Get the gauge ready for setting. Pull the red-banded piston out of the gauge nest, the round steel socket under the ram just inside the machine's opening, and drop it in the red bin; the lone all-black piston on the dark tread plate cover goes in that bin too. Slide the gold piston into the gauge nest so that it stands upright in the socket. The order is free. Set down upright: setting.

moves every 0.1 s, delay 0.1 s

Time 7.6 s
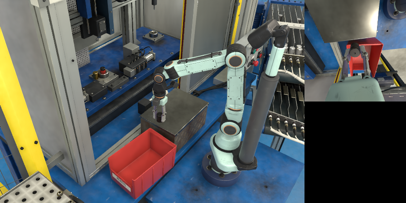C539 R503702474500600501589500455025e563625465

R470504447499478500500
R470510448499478500500
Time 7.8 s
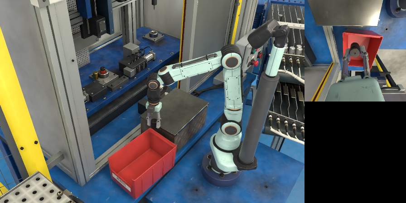C539 R499702467501600500593500464025e561625464

R472523452500479500500
R476535459500479501500
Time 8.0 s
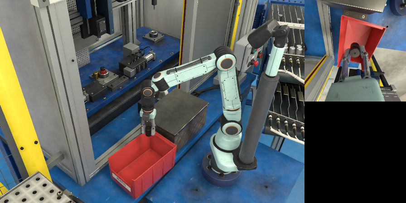C539 R494704457501600500597499478025e555626464

R484548472500480501500
R490556483500481501500e463517497
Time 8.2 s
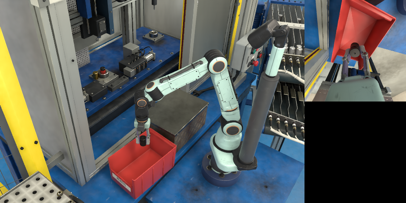C539 R489709449501600500600499491025e548629462

R496557493500483500500
R499552499500486500500
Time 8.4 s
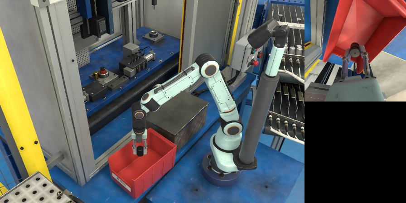C539 R487722445500600500600500506025e538634461

R500540501500491500500
R500528501500496500515
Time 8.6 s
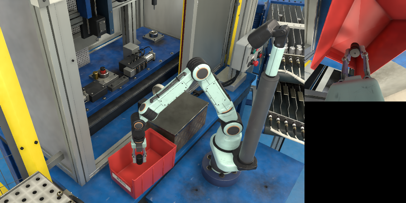C539 R487729444500600500599500513025e535635461

R500515501
hold
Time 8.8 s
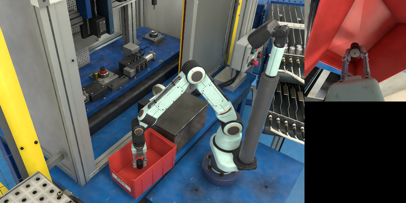C539 R486735444500600500599500516025e532637461

hold
R500500500
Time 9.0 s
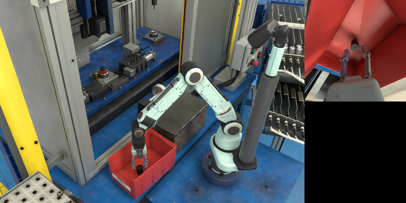C539 R486737445500600500599499516039e531638460

hold
hold
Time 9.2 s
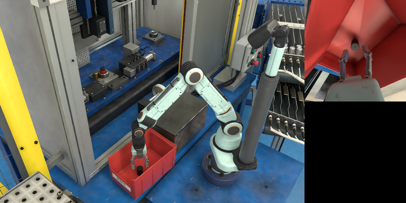C539 R486737445500600500599500516040e531638460

hold
R500490500
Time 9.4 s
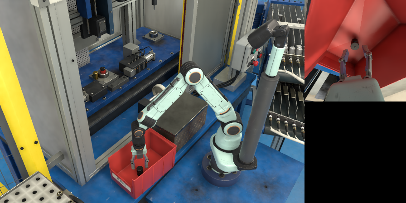C539 R486737445500600500599500516040e531638460

R500478500
R500459500
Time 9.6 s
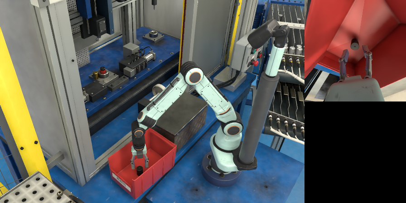C539 R487736445501600500599499516040e532638460

R500447502
R497441511502499502500
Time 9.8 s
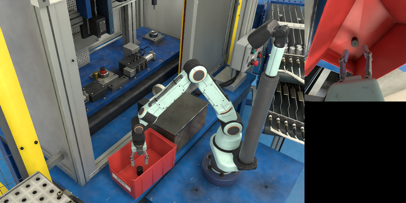C539 R487730445500600500599500516040e535635461

R495443522505497503500
R492453537509494506500
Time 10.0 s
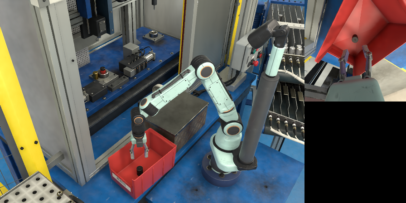C539 R486719446500600501599500517040e541632461

R489465549513492507500
R487479559515491508500
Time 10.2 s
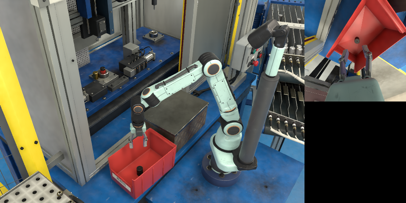C539 R485709451496600505598503520040e546629461

R486487563517490509500
R486493564517490510500
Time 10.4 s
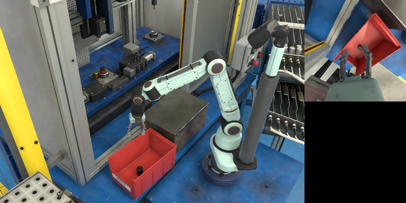C539 R483705462491599514597506525040e549629461

R486495564518489510500
R487497563518490510500
